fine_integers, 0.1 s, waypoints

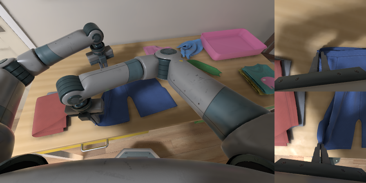R 320 196 805, 0 1 -100, 9 -100 -1, 5. L 622 193 794, 0 0 -100, 52 -86 0, 9. Base. Head 0 57. Camera 126 2 1359, 54 0 -84, 0 -100 0
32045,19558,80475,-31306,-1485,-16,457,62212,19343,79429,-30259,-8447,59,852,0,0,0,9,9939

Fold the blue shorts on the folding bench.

31327,17532,83777,-31156,-3338,-57,50,63270,19119,81519,-30597,-6838,8,645,-5,69,2,152,9910
